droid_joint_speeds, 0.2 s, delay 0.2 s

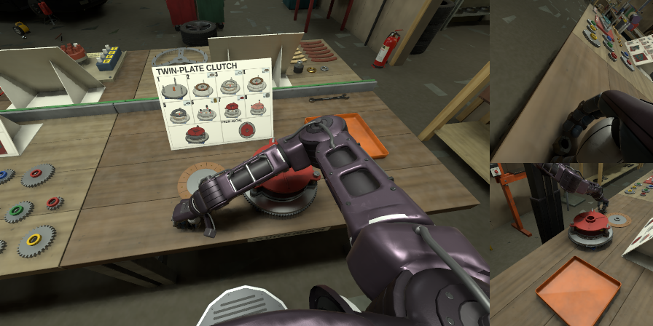R joints 76 19 -116 107 42 -34 38, 376 92 867, 0 0 -100, 28 96 0, 30, tips 13 18 105, 20 60 105, 6 61 105, -8 34 55, -18 33 50. Torso joints 734. Base. Head -13 52. Camera 125 -19 1448, 60 -14 -79, -23 -97 0

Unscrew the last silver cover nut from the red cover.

[0.25, 0.22, 0.12, 0.38, 0.14, -0.21, 0.11, 0.63, 0.000, 0.000, 0.000, 0.000, 0.000, 0.000, 0.000, 0.000, 0.000, 0.000, 0.000, 0.000, 0.000, 0.000, 0.000, 0.000, 0.000, 0.000, 0.00, 0.00, 0.00]
